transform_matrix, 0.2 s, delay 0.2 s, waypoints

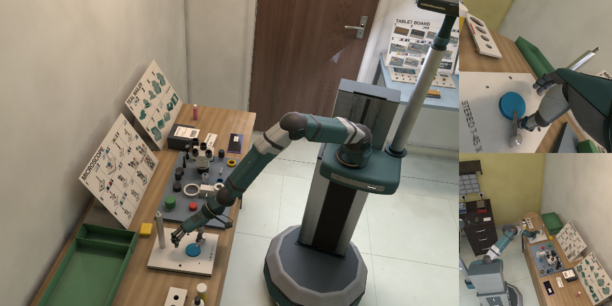R 567 -506 53, 18 -19 -97, 67 -70 26, 75, tips 15 2 124, 24 92 125, 7 92 125. Base. Camera 1392 -74 1321, -71 -24 -66, -35 94 4
matrix: 0.722 0.669 0.178 0.567 0.692 -0.697 -0.185 -0.506 0.001 0.257 -0.966 0.053; gripper: 0.075; thumb: 0.015 0.002 0.124; index: 0.024 0.092 0.125; middle: 0.007 0.092 0.125
base: 0.000 0.000 0.000

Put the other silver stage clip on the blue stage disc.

matrix: 0.721 0.669 0.180 0.566 0.693 -0.697 -0.185 -0.507 0.002 0.258 -0.966 0.068; middle: 0.007 0.091 0.125
